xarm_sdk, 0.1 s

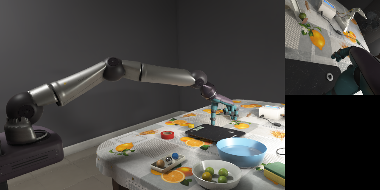R 785 -324 821, 8 -4 -100, 90 -43 9, 93, tips 15 -7 124, 24 100 126, 7 102 125, -10 40 66, -21 39 60. Camera -173 -883 1151, 65 74 -18, 74 -67 -6
arm.set_servo_cartesian([784.9, -324.0, 821.2, 174.9, 0.3, 64.4])
arm.set_gripper_position(822)
arm.move_thumb(14.7, -6.7, 124.3)
arm.move_index(23.9, 100.4, 125.6)
arm.move_middle(6.7, 101.9, 125.1)
arm.move_ring(-10.1, 40.1, 65.9)
arm.move_little(-21.1, 39.2, 59.5)

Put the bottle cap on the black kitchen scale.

arm.set_servo_cartesian([784.6, -299.4, 823.2, 175.4, 0.5, 65.9])
arm.set_gripper_position(789)
arm.move_thumb(14.8, -4.4, 124.8)
arm.move_index(23.9, 99.4, 125.6)
arm.move_middle(6.7, 100.1, 125.2)
arm.move_ring(-10.2, 40.3, 65.5)
arm.move_little(-20.9, 39.5, 60.1)
